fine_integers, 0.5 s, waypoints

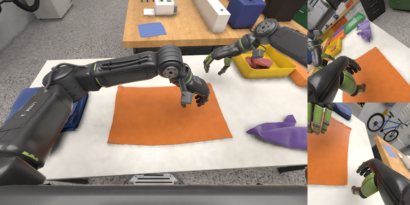R 572 -289 84, 0 0 -100, 36 93 0, 42, tips 15 18 125, 21 76 125, 4 75 125, -13 76 122, -28 78 109. L 373 -147 99, 0 0 -100, -17 98 0, 43, tips 15 -18 124, 21 -75 126, 4 -76 125, -13 -76 122, -28 -78 109. Base. Head 0 55. Camera 95 -2 509, 57 0 -82, 0 -100 0
57236,-28912,8352,-5813,-30842,-45,4213,1479,1826,12461,2102,7564,12544,418,7513,12516,-1271,7568,12187,-2770,7805,10871,37264,-14718,9902,2752,-31271,-68,4261,1478,-1808,12423,2075,-7528,12566,391,-7610,12535,-1278,-7633,12194,-2800,-7848,10871,0,0,0,-12,9614

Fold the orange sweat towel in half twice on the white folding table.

54741,-28557,4726,744,-31418,-60,4184,1472,1850,12459,2105,7551,12544,416,7507,12519,-1273,7554,12186,-2769,7810,10868,30161,-29580,4803,745,-31364,-22,4231,1467,-1832,12422,2080,-7601,12565,389,-7603,12537,-1280,-7616,12192,-2800,-7852,10869,-3,3,0,-16,9613
